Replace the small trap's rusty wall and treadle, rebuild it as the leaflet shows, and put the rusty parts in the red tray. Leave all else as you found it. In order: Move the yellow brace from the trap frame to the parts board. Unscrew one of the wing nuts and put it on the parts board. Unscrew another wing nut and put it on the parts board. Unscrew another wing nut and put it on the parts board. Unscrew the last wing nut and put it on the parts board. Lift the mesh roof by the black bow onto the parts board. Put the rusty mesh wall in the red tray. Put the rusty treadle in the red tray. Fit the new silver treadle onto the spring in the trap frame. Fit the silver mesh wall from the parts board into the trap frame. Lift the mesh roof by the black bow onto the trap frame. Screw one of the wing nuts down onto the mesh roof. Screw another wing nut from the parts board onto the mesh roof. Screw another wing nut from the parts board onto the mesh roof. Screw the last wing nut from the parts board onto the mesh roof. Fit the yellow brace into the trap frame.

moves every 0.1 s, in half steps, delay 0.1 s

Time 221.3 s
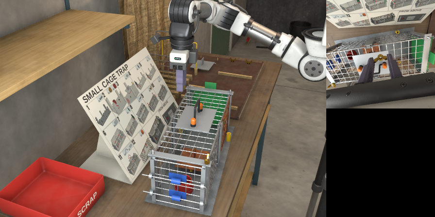C531 R512628492499600500528501596031e554595569

R537502601502534498500
R537502601500536498500
R537502601500536498500
R537502601500534500500
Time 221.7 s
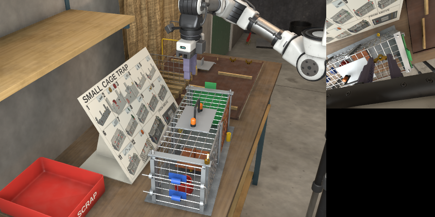C531 R520628513500600500550500586031e566595586

R537502601500534500500
R541502600500534498500
R539506600500534498500
R537510599502534500500
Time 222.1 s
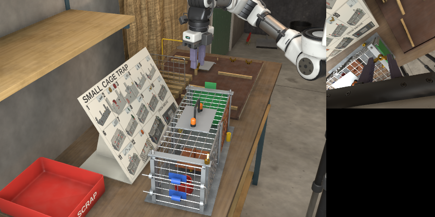C531 R528629533500600499570501571031e582597601

R537514599502532500500e598494546
R539516598500528500500e607482539
R539522600500526498500
R539530598500526498500
